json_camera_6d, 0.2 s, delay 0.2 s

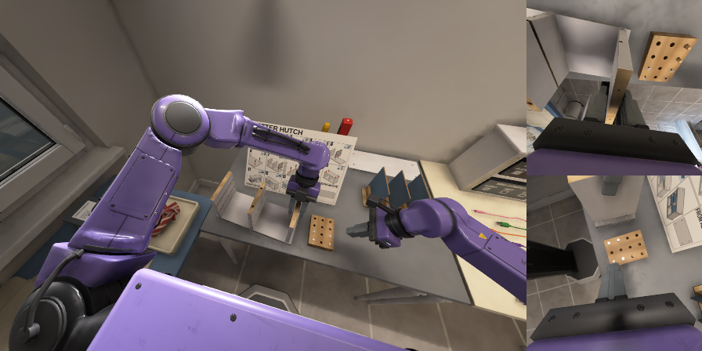R 274 174 538, -44 41 80, 37 -73 58, 0. L 114 121 601, -12 84 54, 93 28 -24, 28. Base. Head 14 52. Camera 697, 0 -62 -79
{"right": {"position": [0.274, 0.174, 0.538], "rotation": [-0.818, -0.549, -0.172, 0.367, -0.728, 0.580], "gripper": 0.000}, "left": {"position": [0.114, 0.121, 0.601], "rotation": [0.348, -0.471, 0.811, 0.930, 0.282, -0.235], "gripper": 0.028}, "base": [0.000, 0.000, 0.000], "head": [0.246, 0.908]}

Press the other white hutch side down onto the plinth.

{"right": {"position": [0.274, 0.174, 0.538], "rotation": [-0.818, -0.549, -0.172, 0.367, -0.728, 0.580], "gripper": 0.000}, "left": {"position": [0.120, 0.083, 0.581], "rotation": [0.343, -0.481, 0.807, 0.933, 0.273, -0.234], "gripper": 0.021}, "base": [0.000, 0.000, 0.000], "head": [0.246, 0.908]}
